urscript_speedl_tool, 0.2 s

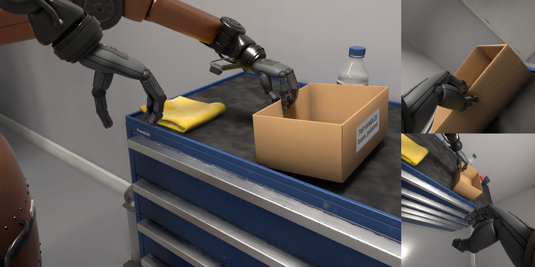R -106 212 507, 0 100 0, 95 0 32, 45, tips 13 10 104, 17 68 105, 4 68 105, -10 69 102. L 178 308 794, 31 91 -28, -67 42 62, 0, tips 14 -30 104, 19 -42 105, 3 -42 104, -10 -42 102. Camera 1293, -1 43 90, 100 2 0

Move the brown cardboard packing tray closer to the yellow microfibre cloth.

speedl(in_tool([0.000, 0.000, 0.000, 0.00, 0.00, 0.00]), a=5) # right
rq_move(112) # right
set_thumb([0.000, 0.000, 0.000]) # right
set_index([0.000, 0.000, 0.000]) # right
set_middle([0.000, 0.000, 0.000]) # right
set_ring([0.000, 0.000, 0.000]) # right
speedl(in_tool([-0.003, 0.115, -0.054, 0.00, 0.06, 0.14]), a=5) # left
rq_move(253) # left
set_thumb([0.000, 0.000, 0.000]) # left
set_index([0.000, 0.000, 0.000]) # left
set_middle([0.000, 0.000, 0.000]) # left
set_ring([0.000, 0.000, 0.000]) # left
